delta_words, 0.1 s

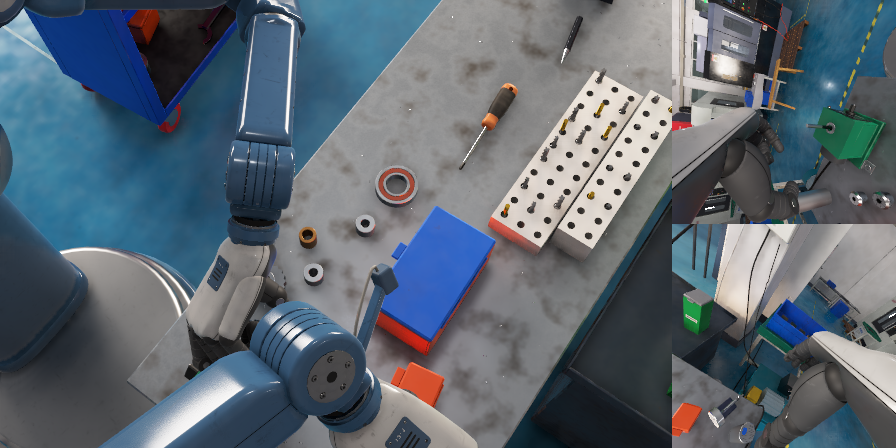R 64 947 116, 0 100 0, 81 0 -59, 136, tips 21 -15 175, 30 148 177, 6 149 178, -18 150 173, -40 147 146. L -139 1107 273, 37 81 -46, 77 1 64, 37, tips 21 -26 165, 21 -107 167, 9 -62 106, -14 -57 94, -30 -55 85. Camera 1370, -3 92 39, 100 3 0

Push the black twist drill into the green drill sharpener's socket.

R right 0 tipaway 0 L right 7 up 4 away 2 tipaway 0 close 1t500500499i500500500m500500500r500500500l500500500
